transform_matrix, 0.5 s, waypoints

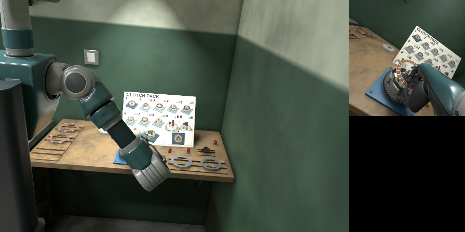R 467 -272 73, 32 12 -94, 94 4 33, 6, tips 18 31 107, 18 60 109, 6 45 63, -10 43 56, -22 42 51. Base. Camera -722 -429 757, 92 -3 -38, 0 -100 9
matrix: -0.077 0.943 0.324 0.467 0.992 0.038 0.123 -0.272 0.104 0.331 -0.938 0.073; gripper: 0.006; thumb: 0.018 0.031 0.107; index: 0.018 0.060 0.109; middle: 0.006 0.045 0.063; ring: -0.010 0.043 0.056; little: -0.022 0.042 0.051
base: 0.000 0.000 0.000

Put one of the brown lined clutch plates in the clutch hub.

matrix: -0.086 0.942 0.324 0.467 0.990 0.043 0.138 -0.272 0.116 0.333 -0.936 0.050; gripper: 0.000; thumb: 0.018 0.039 0.102; index: 0.020 0.050 0.104; ring: -0.010 0.043 0.055
